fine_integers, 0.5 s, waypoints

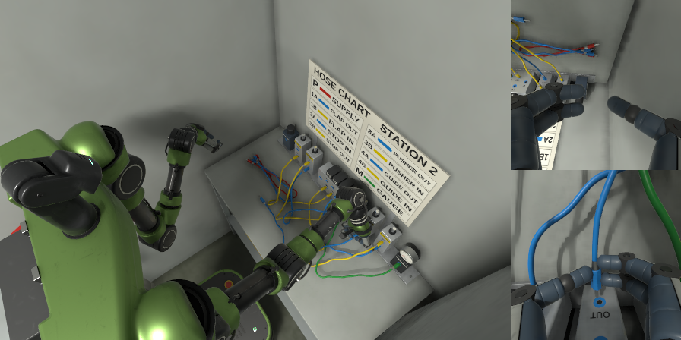R 669 -159 41, -1 0 -100, -1 100 0, 5, tips 0 -12 128, 12 10 131, -12 12 131. L 419 419 248, 57 0 -82, 0 100 0, 24, tips 0 21 130, 12 -20 131, -12 -20 131. Base. Camera 212 -380 1277, 22 48 -85, 83 -54 -10
66892,-15903,4096,223,-31362,76,550,0,-1172,12820,1151,1020,13094,-1152,1155,13085,41860,41941,24783,-3,25322,5,2435,0,2130,12962,1152,-2005,13059,-1151,-2025,13057,0,0,0

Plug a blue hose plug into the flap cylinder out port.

67513,-15735,3932,643,-31372,76,0,0,-419,12427,1152,368,12728,-1152,435,12721,41852,41926,24788,-5,25322,-2,2453,0,2199,12980,1151,-2074,13080,-1151,-2014,13064,3,2,0
